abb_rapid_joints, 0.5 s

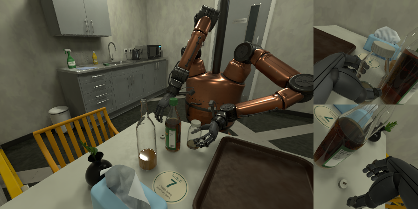R joints -48 67 -46 109 5 -8 37, 528 -73 105, 0 0 -100, 97 -26 0, 57, tips 12 4 105, 18 74 105, 3 74 106, -10 74 102. L joints 59 93 47 111 -28 -47 0, 547 79 70, 53 -77 -34, -82 -57 0, 46, tips 13 -12 105, 18 -71 105, 3 -71 105, -11 -71 102. Torso joints 141. Camera 1037 244 426, -75 -54 -39, -58 82 -3
T_ROB_R: MoveAbsJ [-47.9,67.3,-46.0,109.4,5.2,-7.9,36.8], vmax, fine, tool0;
T_ROB_R: g_MoveTo 57.0;
T_ROB_R: Set_thumb [12.0,4.3,104.8];
T_ROB_R: Set_index [17.7,73.6,105.4];
T_ROB_R: Set_middle [3.1,74.1,105.7];
T_ROB_R: Set_ring [-10.0,73.9,102.0];
T_ROB_L: MoveAbsJ [59.0,93.1,47.5,111.1,-28.2,-46.8,-0.3], vmax, fine, tool0;
T_ROB_L: g_MoveTo 46.3;
T_ROB_L: Set_thumb [12.8,-12.3,104.5];
T_ROB_L: Set_index [18.0,-71.1,105.2];
T_ROB_L: Set_middle [3.5,-71.4,105.5];
T_ROB_L: Set_ring [-11.3,-70.7,102.3];
Set_torso [141.2];

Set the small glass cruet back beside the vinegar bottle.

T_ROB_R: MoveAbsJ [-39.1,71.9,-41.2,103.1,1.2,-12.6,34.2], vmax, fine, tool0;
T_ROB_R: g_MoveTo 56.9;
T_ROB_R: Set_thumb [12.1,4.5,104.8];
T_ROB_R: Set_index [17.6,74.0,105.6];
T_ROB_R: Set_middle [3.2,74.6,105.3];
T_ROB_R: Set_ring [-10.4,74.4,101.9];
T_ROB_L: MoveAbsJ [50.3,93.9,52.6,92.3,-23.3,-37.8,2.7], vmax, fine, tool0;
T_ROB_L: g_MoveTo 31.3;
T_ROB_L: Set_thumb [13.8,-41.2,96.6];
T_ROB_L: Set_index [17.7,-54.3,103.1];
T_ROB_L: Set_middle [3.7,-61.6,103.3];
T_ROB_L: Set_ring [-10.7,-66.1,102.0];
Set_torso [139.9];
